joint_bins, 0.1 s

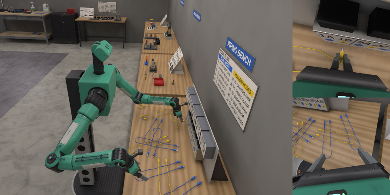R joints -41 49 54 120 85 -75 -31, 382 -556 216, 55 27 -79, 44 -90 0, 110. L joints 38 15 -35 81 20 -84 30, 725 157 69, 42 -1 -91, -1 -100 0, 14. Torso joints 732. Base. Camera 387 -1402 1184, 1 87 -50, 100 1 3

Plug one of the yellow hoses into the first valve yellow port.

128 128 128 128 128 128 128 255 129 127 128 126 128 129 128 0 128 128 128 128
